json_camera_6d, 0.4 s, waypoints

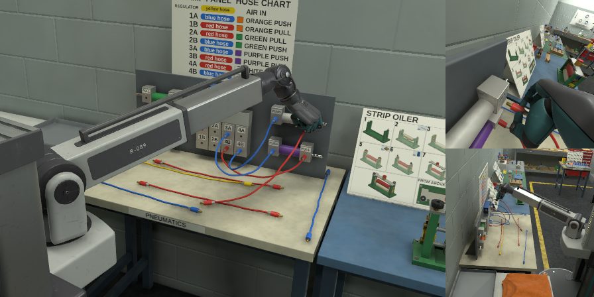R 278 -59 1541, 1 72 69, 93 25 -28, 0, tips 19 36 104, 19 59 104, 7 32 69, -7 28 63, -17 31 56. Base. Camera 719, 4 -92 -38
{"arm": {"position": [0.278, -0.059, 1.541], "rotation": [0.374, -0.644, 0.667, 0.927, 0.252, -0.276], "gripper": 0.000, "thumb": [0.019, 0.036, 0.104], "index": [0.019, 0.059, 0.104], "middle": [0.007, 0.032, 0.069], "ring": [-0.007, 0.028, 0.063], "little": [-0.017, 0.031, 0.056]}, "base": [0.000, 0.000, 0.000]}

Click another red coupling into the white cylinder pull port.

{"arm": {"position": [0.280, -0.061, 1.548], "rotation": [0.371, -0.648, 0.665, 0.928, 0.249, -0.276], "gripper": 0.000, "thumb": [0.020, 0.049, 0.096], "index": [0.022, 0.046, 0.095], "middle": [0.007, 0.033, 0.069], "ring": [-0.008, 0.029, 0.062], "little": [-0.016, 0.031, 0.057]}, "base": [0.000, 0.000, 0.000]}
